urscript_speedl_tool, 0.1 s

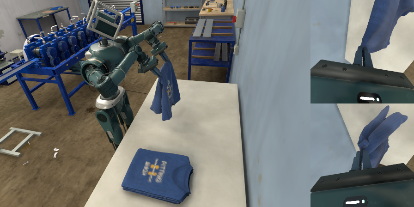R -15 575 1112, 60 79 12, -79 56 22, 6. L 44 571 1300, 53 81 -24, -79 58 22, 5. Base. Camera 1817, -4 58 81, 100 7 0

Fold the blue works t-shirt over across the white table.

speedl(in_tool([-0.007, -0.002, 0.007, 0.01, -0.11, -0.03]), a=5) # right
rq_move(239) # right
speedl(in_tool([0.009, 0.003, 0.002, -0.04, 0.07, -0.03]), a=5) # left
rq_move(255) # left
set_base([0.000, 0.000, 0.00])
